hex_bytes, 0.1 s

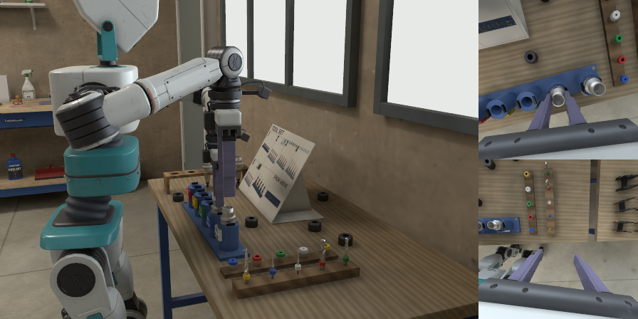R -30 290 955, 0 100 0, 15 0 -99, 80. L -67 455 1337, 0 100 0, 20 0 -98, 31. Base. Camera 580, 0 24 97, 100 1 0

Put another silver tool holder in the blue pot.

8008008008008008005F4800800800800800800937800800800
